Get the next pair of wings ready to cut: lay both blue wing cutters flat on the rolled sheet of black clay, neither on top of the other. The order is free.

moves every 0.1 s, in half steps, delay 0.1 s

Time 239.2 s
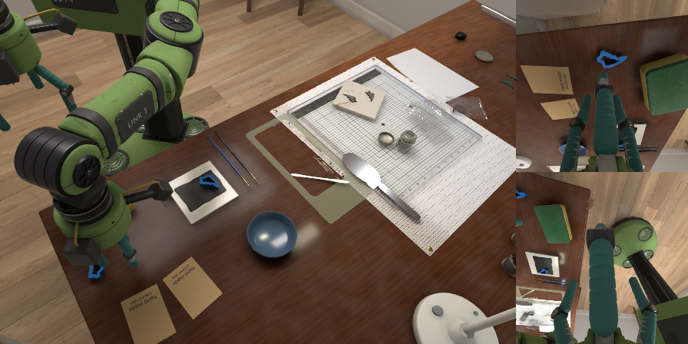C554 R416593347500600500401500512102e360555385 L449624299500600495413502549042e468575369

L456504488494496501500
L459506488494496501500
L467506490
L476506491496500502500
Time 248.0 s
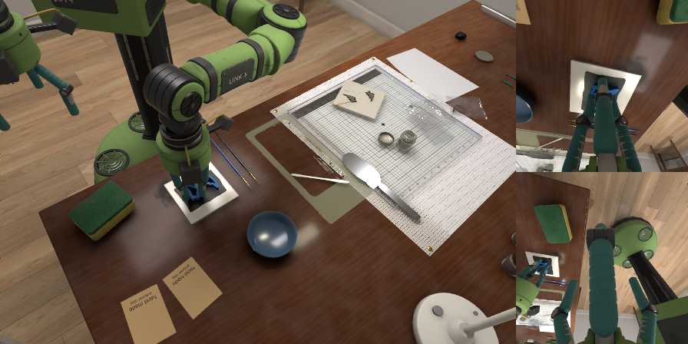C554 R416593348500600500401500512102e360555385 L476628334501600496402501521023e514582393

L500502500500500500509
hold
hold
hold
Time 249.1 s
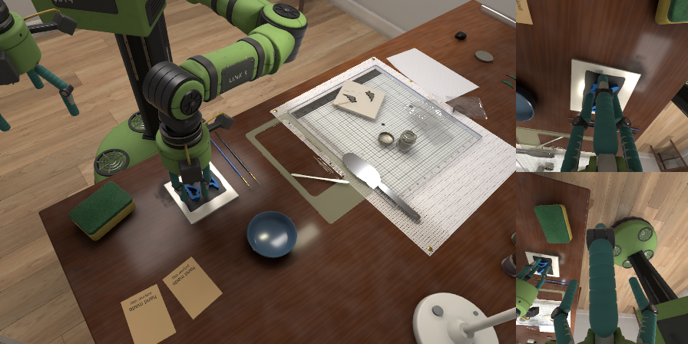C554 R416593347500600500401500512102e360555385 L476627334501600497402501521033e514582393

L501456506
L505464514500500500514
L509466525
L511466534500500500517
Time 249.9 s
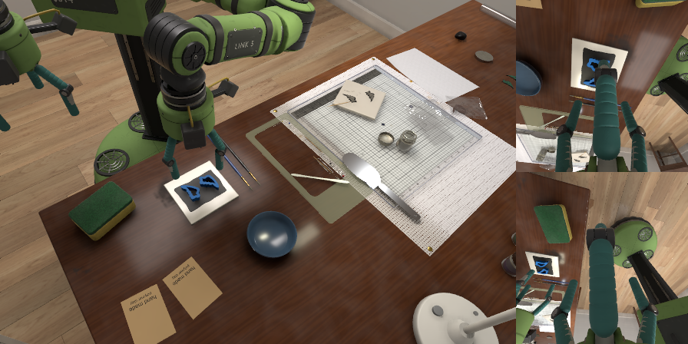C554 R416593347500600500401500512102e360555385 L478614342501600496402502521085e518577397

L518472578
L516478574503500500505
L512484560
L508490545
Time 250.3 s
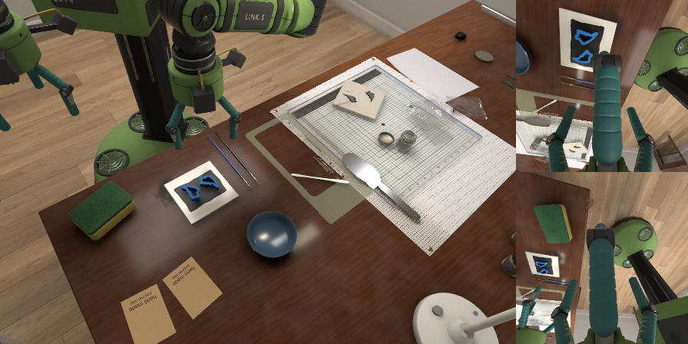C554 R416593347500600500401500512102e360555385 L480608355501600495402502521102e524576406

L505496527
hold
hold
hold
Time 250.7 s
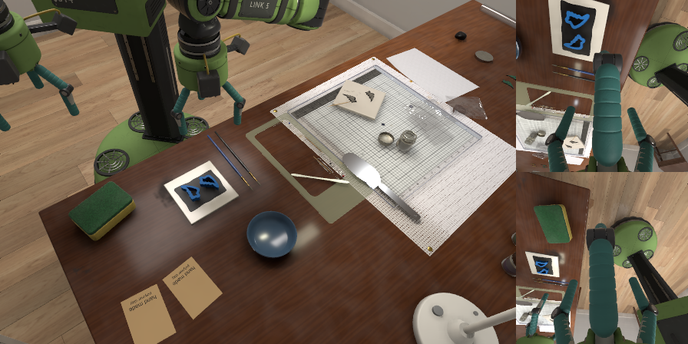C554 R416593347500600500401500512102e360555385 L482607361501600496402502521102e526575410

hold
hold
hold
hold
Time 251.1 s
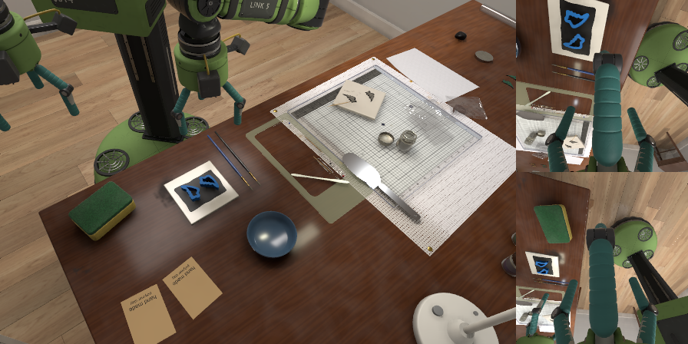C554 R416593347500600500401500512102e360555385 L482607361501600497402502521102e526575410

hold
hold
hold
hold
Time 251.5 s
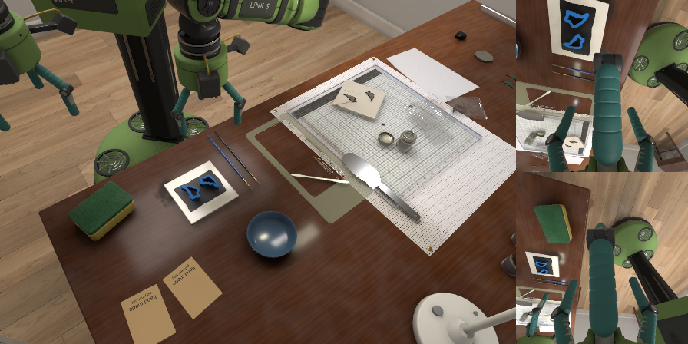C554 R416593347500600500401500512102e360555385 L482607361501600497402502521102e526575410

done
